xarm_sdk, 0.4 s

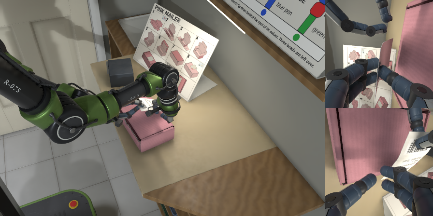R 568 -13 130, 3 53 -85, -22 83 51, 5, tips 0 -12 146, 12 11 147, -12 11 147. L 502 51 136, 98 8 -18, -18 -2 -98, 0, tips 0 6 145, 12 -7 147, -12 -7 147. Base. Camera 227 -754 961, 30 64 -70, 91 -41 1
right.set_servo_cartesian([568.2, -13.4, 130.0, 148.7, 7.9, -170.1])
right.set_gripper_position(37)
right.move_thumb(0.0, -12.0, 145.6)
right.move_index(11.5, 10.6, 146.6)
right.move_middle(-11.5, 10.6, 146.6)
left.set_servo_cartesian([502.4, 50.9, 136.1, -100.3, -0.1, -85.0])
left.set_gripper_position(0)
left.move_thumb(0.0, 6.0, 145.3)
left.move_index(11.5, -6.5, 146.9)
left.move_middle(-11.5, -6.7, 146.5)
base.move(0.0, 0.0, 0.0)

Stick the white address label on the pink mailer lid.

right.set_servo_cartesian([569.2, 46.7, 114.6, 148.8, 7.9, -170.1])
right.set_gripper_position(39)
right.move_thumb(0.0, -12.3, 145.7)
right.move_index(11.5, 11.0, 146.8)
right.move_middle(-11.5, 11.0, 146.7)
left.set_servo_cartesian([492.8, 51.4, 103.4, -110.7, 0.4, -84.5])
left.move_thumb(0.0, -3.0, 141.6)
left.move_index(11.5, 3.4, 142.6)
left.move_middle(-11.5, 2.0, 142.7)
base.move(0.1, 0.1, 0.0)
